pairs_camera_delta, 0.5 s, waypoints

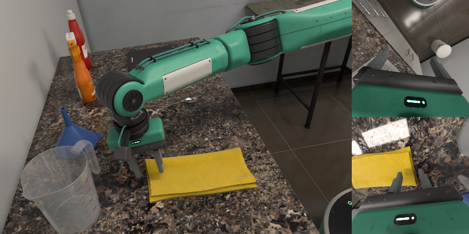R -61 117 662, 19 77 61, -97 22 2, 42. L 418 46 316, 8 79 61, 81 30 -50, 110. Camera 532, -8 -79 -61

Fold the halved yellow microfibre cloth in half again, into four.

R: position x=+7 y=+22 z=+18 rotation rx=+0.4 ry=+0.8 rz=+0.7 grip=-10 | L: position x=+0 y=+0 z=+0 rotation rx=+0.0 ry=+0.0 rz=+0.1
